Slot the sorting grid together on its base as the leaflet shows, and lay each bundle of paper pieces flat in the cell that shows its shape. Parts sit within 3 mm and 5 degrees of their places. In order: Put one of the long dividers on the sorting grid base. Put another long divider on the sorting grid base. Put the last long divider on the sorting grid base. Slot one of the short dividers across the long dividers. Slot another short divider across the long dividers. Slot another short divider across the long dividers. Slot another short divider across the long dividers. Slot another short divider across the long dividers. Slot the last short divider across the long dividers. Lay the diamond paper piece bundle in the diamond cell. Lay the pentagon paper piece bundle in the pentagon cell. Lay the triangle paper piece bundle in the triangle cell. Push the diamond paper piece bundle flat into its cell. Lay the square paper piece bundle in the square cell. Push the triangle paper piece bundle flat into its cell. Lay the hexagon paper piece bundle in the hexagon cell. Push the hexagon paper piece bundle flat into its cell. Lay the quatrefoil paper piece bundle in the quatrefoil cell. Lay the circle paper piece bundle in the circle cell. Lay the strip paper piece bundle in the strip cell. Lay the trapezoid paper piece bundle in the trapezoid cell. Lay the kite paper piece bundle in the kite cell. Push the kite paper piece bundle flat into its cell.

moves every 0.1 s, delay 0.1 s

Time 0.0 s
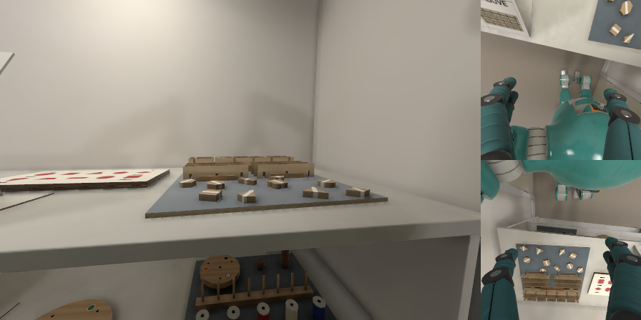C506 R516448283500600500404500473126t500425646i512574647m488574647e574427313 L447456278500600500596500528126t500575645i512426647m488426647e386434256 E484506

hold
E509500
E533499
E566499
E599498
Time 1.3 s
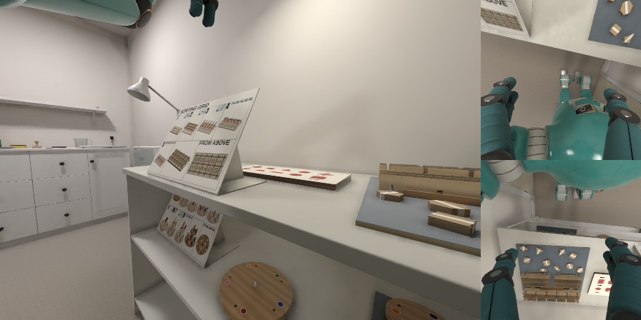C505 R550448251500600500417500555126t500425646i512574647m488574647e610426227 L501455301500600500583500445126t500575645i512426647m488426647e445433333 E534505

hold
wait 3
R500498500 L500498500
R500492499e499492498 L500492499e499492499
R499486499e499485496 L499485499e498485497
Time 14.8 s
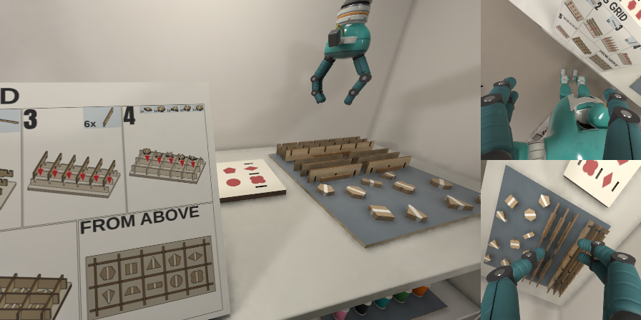C525 R560510370500600499431500573046t500469646i512532647m488532647e607441313 L430453243500600500570500572126t500575645i512426647m488426647e396430186 E454525

R527525534501518500500t500505500i500495500m500495500
R528525533500518500500t500509500i500492500m500492500
R527525533500517500500t500505500i500495500m500495500
R525526532501516499500t500505500i500495500m500495500
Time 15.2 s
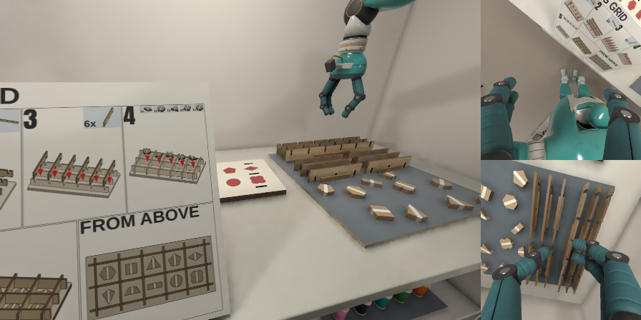C525 R574522386499600499457501590028t500478646i512523647m488523647e600445321 L430453243500600500570500572126t500575645i512426647m488426647e396430186 E454525

R521528527501514499500t500505500i500495500m500495500
R515529519501510500500i500495500m500495500
R509529510501505500500t500502500i500499500m500499500
R504526503t500506498i500495499m500495499
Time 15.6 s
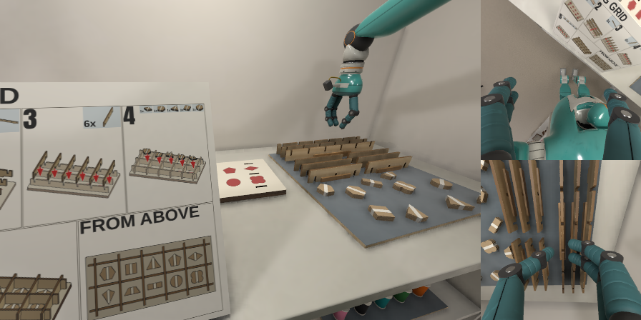C525 R582535397500600500474500596018t500483646i512517647m488517647e594452328 L430453243500600500570500572126t500575645i512426647m488426647e396430186 E454525

R501520500t500501500i500498500m500498500
R500514500t500504499i500497499m500497499
R499507500t500498501i500500501m500500501
hold
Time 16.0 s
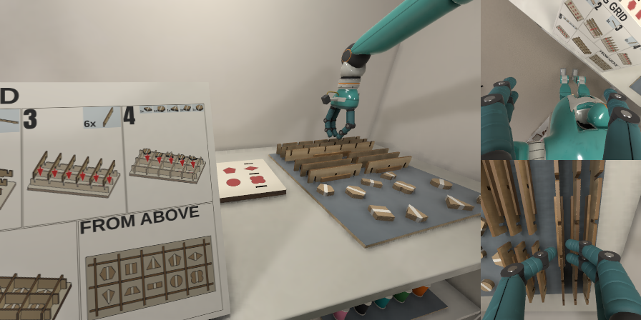C525 R582542397500600500474500597013t500485645i512515646m488515646e593454329 L430453243500600500570500572126t500575645i512426647m488426647e396430186 E454525

R500500500
hold
R500500501
R498500506500500499500
R496500513500500498500t500501500i500499500m500499500
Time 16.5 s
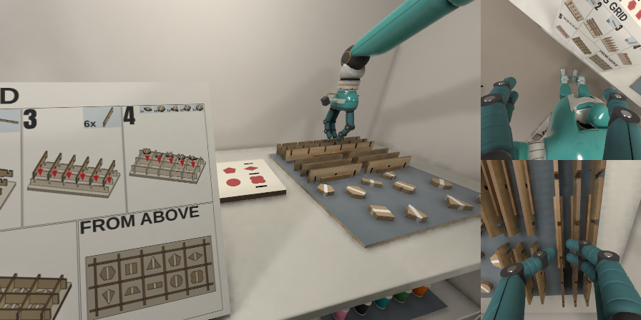C525 R582543397500600500474500597015t500484646i512515647m488515647e592454329 L430453243500600500570500572126t500575645i512426647m488426647e396430186 E454525

R493502522501500497500
R492503527501500497500i500498499m500498499e469518517
R492504527501500497500i500499500m500499500e465521517
R493504524501500497500e467524514
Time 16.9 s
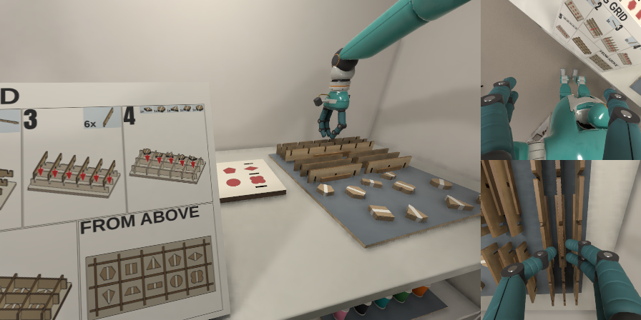C525 R580544405503600500474500597013t500485645i512515647m488515647e584460335 L430453243500600500570500572126t500575645i512426647m488426647e396430186 E454525

R496509513501500497500e478521509
R498509506e490511503
R501504502e498503501
hold
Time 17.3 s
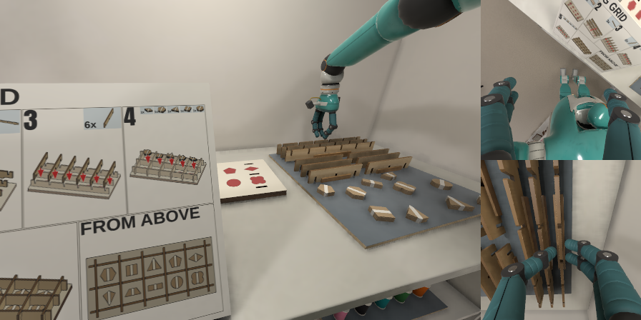C525 R578546412506600502474500597012t500485645i512514647m488514647e574468338 L430452242500600500570500572126t500575645i512426647m488426647e397429185 E454525

hold
hold
R500504499
R500507500
